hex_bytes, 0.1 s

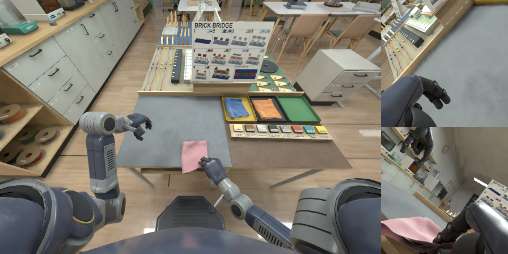R 57 616 222, -38 69 62, -36 -72 59, 0, tips 15 35 126, 24 49 125, 7 51 127, -9 41 57, -21 41 51. L -215 498 325, 0 100 0, -29 0 -96, 50, tips 15 -14 124, 24 -80 126, 7 -80 126, -10 -41 66, -22 -39 59. Base. Head 0 54. Camera 644, 0 81 58, 100 0 0

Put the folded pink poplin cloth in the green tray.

7F58107E38297FB7FCFFF800800800800800800800800800800800800800800800800800800800800800797800800800800800800800800800800800800800800800800800800800800
